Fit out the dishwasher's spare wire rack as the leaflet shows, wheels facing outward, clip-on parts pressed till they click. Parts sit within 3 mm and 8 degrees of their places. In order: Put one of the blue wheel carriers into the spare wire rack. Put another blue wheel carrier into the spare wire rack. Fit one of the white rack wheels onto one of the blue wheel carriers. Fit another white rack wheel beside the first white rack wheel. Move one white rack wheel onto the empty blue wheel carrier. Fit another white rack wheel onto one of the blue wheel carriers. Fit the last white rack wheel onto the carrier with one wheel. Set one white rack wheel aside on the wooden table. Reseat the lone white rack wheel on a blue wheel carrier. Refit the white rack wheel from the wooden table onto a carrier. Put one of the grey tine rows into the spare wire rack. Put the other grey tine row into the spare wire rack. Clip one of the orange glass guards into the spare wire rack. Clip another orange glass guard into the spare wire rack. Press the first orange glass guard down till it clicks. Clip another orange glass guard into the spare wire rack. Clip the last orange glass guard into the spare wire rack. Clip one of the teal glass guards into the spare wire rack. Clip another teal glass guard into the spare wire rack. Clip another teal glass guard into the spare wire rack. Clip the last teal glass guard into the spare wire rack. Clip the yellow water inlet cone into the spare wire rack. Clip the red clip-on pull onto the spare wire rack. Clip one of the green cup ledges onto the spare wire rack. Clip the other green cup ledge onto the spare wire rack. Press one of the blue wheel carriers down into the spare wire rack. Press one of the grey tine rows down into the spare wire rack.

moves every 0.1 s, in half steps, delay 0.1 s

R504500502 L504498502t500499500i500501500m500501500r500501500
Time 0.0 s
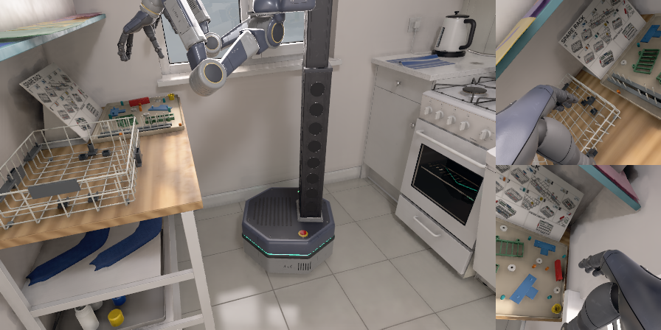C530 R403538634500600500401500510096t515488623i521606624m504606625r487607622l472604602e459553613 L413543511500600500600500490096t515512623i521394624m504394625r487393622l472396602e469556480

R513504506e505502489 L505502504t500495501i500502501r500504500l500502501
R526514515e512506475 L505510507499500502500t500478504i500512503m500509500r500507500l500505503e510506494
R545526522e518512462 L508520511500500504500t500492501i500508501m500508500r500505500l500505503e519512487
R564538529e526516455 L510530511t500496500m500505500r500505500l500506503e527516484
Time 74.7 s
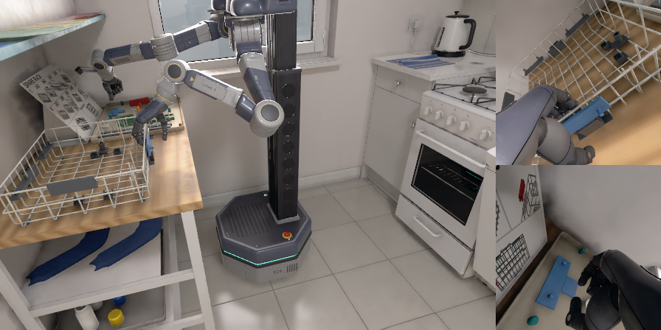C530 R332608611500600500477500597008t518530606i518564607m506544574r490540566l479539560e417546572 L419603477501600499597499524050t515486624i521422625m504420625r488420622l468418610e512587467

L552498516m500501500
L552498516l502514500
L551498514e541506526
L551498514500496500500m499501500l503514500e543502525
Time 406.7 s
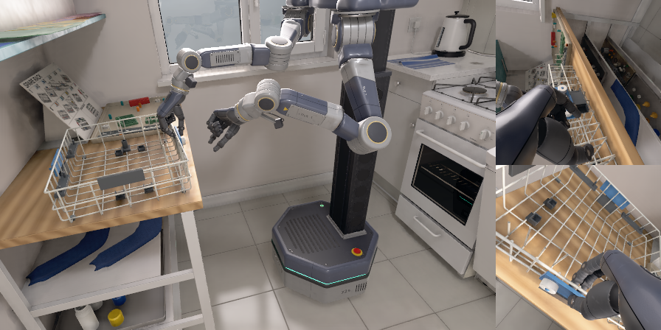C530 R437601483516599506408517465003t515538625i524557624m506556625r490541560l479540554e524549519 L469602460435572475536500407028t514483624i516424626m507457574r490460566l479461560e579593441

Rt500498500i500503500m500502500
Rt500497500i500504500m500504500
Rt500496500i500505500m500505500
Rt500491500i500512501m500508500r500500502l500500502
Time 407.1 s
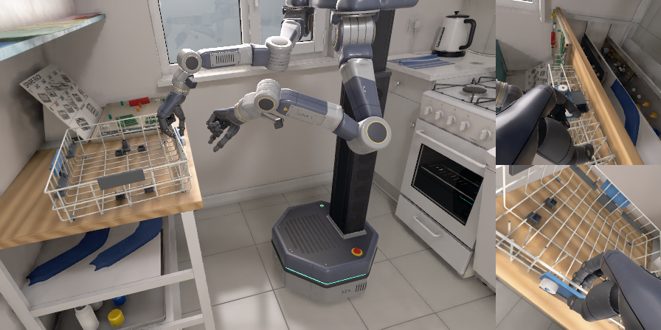C530 R437602483516599506408517465007t515536625i524559624m506558625r490541560l479540554e524549519 L469602460435572475536500407028t514483624i516424626m506457574r490460566l479461560e579593441

Ri500513501m500507500r500498503
Ri500511501r500498503
Ri500501500r500499503l500500502
Rt500495500i500499500m500504500
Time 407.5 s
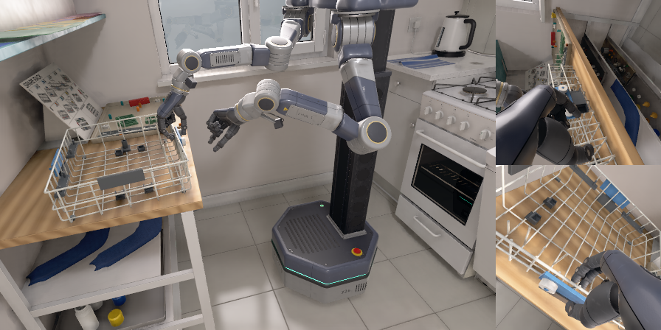C530 R437602483516599506408517465026t515528625i524572625m506567625r490540562l479540556e524549520 L469602460435572475536500407028t514483624i515424626m506457574r490460566l479461560e579593441

R504498502t500489500i500505500m500510500r500500502l500500502
R505496503i500506500r500500502
R505498503l500500501
R505500504i500501500m500502500
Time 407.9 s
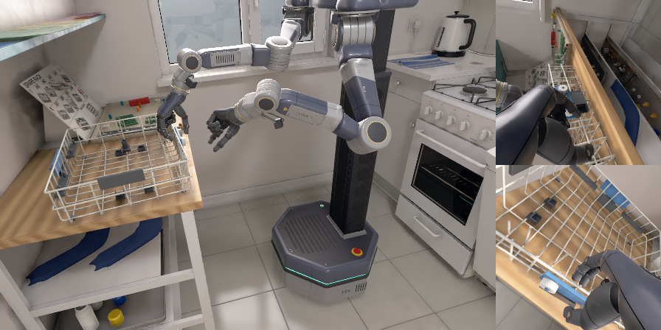C530 R437602483516599506408517465042t515519625i524576625m506575625r490540565l478540558e525549519 L469602460435572475536500407028t514483624i515424626m506457574r490460566l479461560e579593441

R501500512l500499501
R495500520
R492500525
R492500531
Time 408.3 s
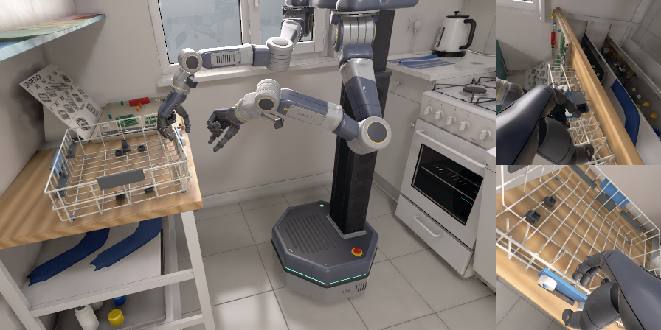C530 R437602485516599506408517465045t515516625i524577625m506577625r490540566l478539559e525550519 L469602460435572475536500407028t514483624i516424626m507457574r490460566l479461560e579593441

R492500531e493496501
R492500530
R494500522
R498500514
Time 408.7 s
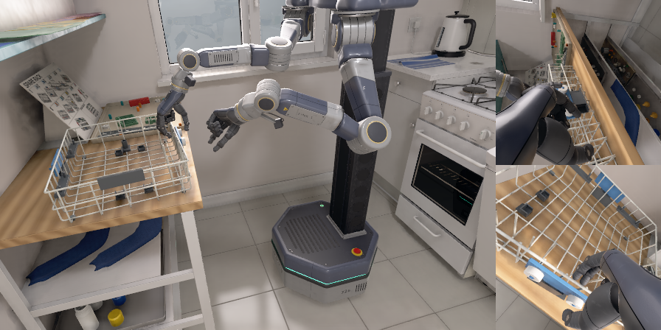C530 R435602491516599506408517465045t515516625i524577625m506577625r490540566l478539559e525550519 L469602460435572475536500407028t514483624i515424626m506457574r490460566l479461560e579593441

hold
hold
hold
R504498502496500509500t500506500i500495500m500495500
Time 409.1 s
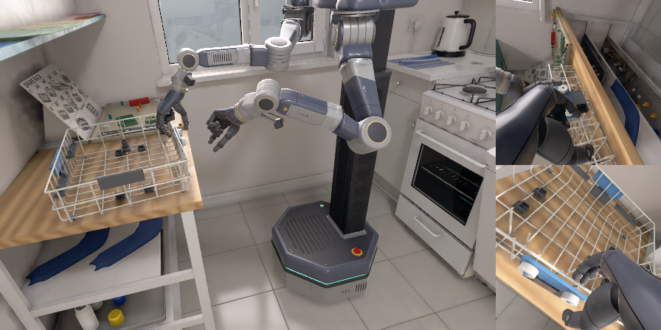C530 R434602492516599506408517465045t515516625i524577625m506577625r490540566l478539559e524550520 L469602460435572475536500407028t514483624i516424626m507457574r490460566l479461560e580593441

R504496502494500517500
Ri500495500m500495500
R504496502498500504500t500505500i500496500m500495500
R501498503t500504500i500496500m500495500
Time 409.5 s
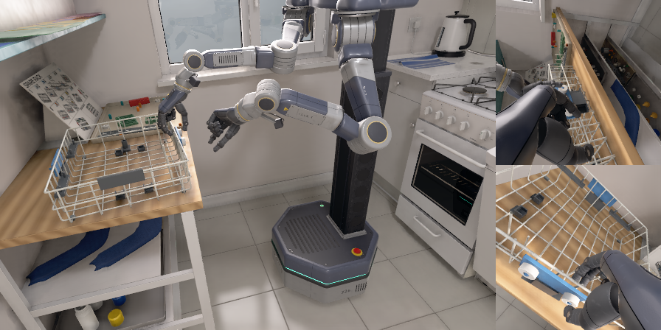C530 R434602492508600504407509465034t515522625i524572625m506572625r490540566l478539559e529552519 L470602460435572475536500407028t514483624i515424626m506457574r490460566l479461560e580593441

Rt500505500i500496500m500495500
Rt500505500i500496500m500495500
Rt500505500i500496500m500495500
Rt500505500i500496500m500495500
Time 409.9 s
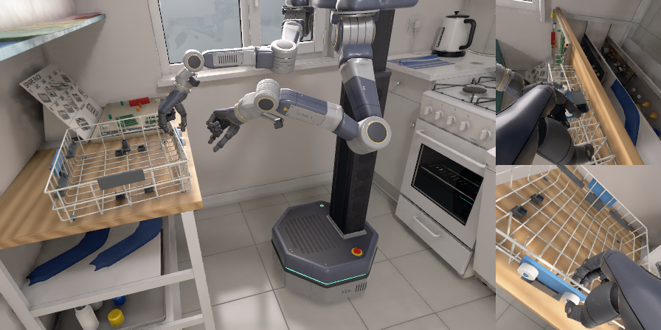C530 R434602492508600503407509465023t515528625i524567625m506565625r490540566l478539559e529552519 L469602460435572475536500407028t514483624i515424626m506457574r490460566l479461560e579593441

Rt500505500i500496500m500495500
Rt500505500i500496500m500495500
Rt500500499i500495500m500495500
Ri500495500m500500499
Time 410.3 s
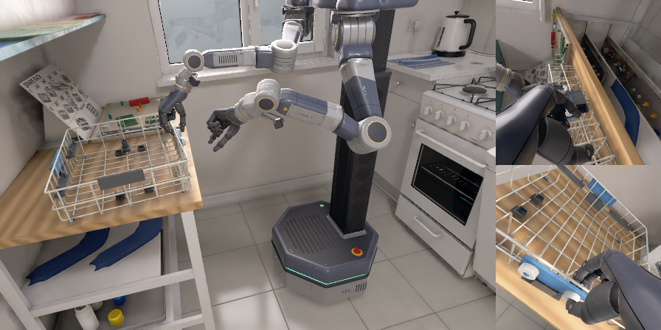C530 R434602492508600503407509465015t515531625i524562625m506560626r490540566l478539559e529552519 L469602460435572475536500407028t514483624i516424626m507457574r490460566l479461560e579593441

Ri500495500m500500499
Rt500503500i499500500m500498500
Rt500508498i499499499m500495499r500501499l501500499
Rt501512497i499497498m500494498r500500497l501500497
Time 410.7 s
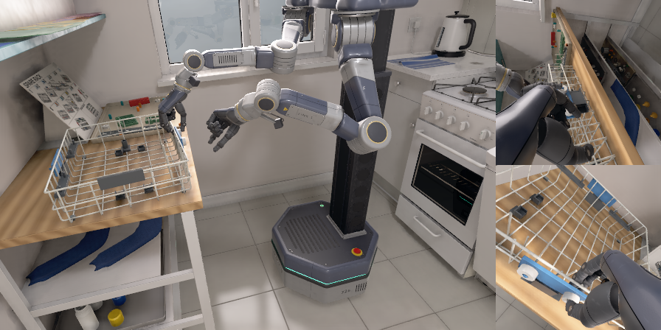C530 R434602492508600503407509465015t515529625i524559626m506559626r490540566l478539559e529552519 L469602460435572475536500407028t514483624i516424626m506457574r490460566l479461560e579593441

Rt501512497i499495499r500500497
Rr500500497l501500497
Ri499495498r500500497l501500498
Rm499494497r500500497l500500498
